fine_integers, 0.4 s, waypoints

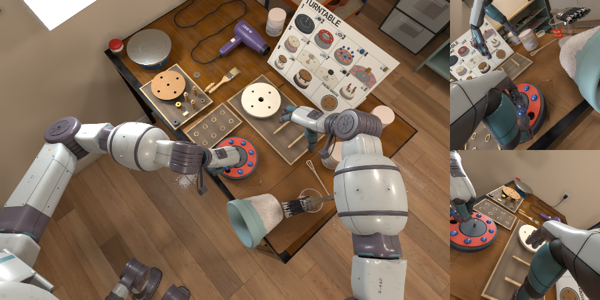R 900 -215 903, 1 0 -100, 38 92 0, 119, tips 21 -14 151, 30 130 153, 6 130 154. L 694 -52 812, 0 0 -100, -84 54 1, 5, tips 24 -38 133, 27 -74 135, 9 -54 83. Base. Camera 481 -184 1695, 29 18 -94, 51 -86 -1
89959,-21466,90347,6073,30765,-19,11900,2107,-1396,15134,2990,12999,15335,607,13039,15412,69412,-5225,81232,15099,-27544,-93,543,2437,-3847,13302,2660,-7427,13548,873,-5432,8346,0,0,0

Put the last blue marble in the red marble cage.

89944,-21478,90346,6074,30764,-15,11900,2186,-1400,15153,2990,13021,15383,605,13018,15414,69521,-5470,80446,15109,-27548,-54,176,2411,-4065,13227,2668,-7217,13496,873,-5433,8447,-2,6,0
